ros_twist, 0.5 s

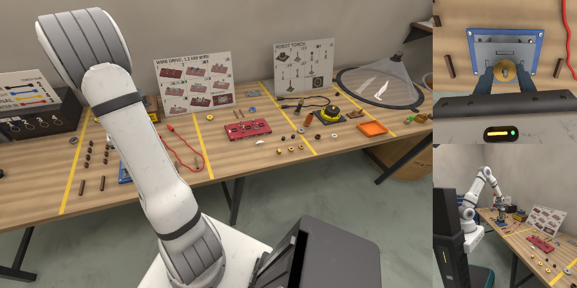R 481 -216 107, 0 -1 -100, -68 -74 1, 41. Base. Head -64 48. Camera -42 79 720, 30 -60 -75, -90 -44 0

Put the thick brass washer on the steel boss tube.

twist: {linear: {x: 0.000, y: 0.000, z: -0.002}, angular: {x: 0.00, y: 0.00, z: 0.00}}
gripper: {position: 0.054}
cmd_vel: {linear: {x: 0.000, y: 0.000}, angular: {z: 0.000}}
head: {pan: 0.00, tilt: 0.00}
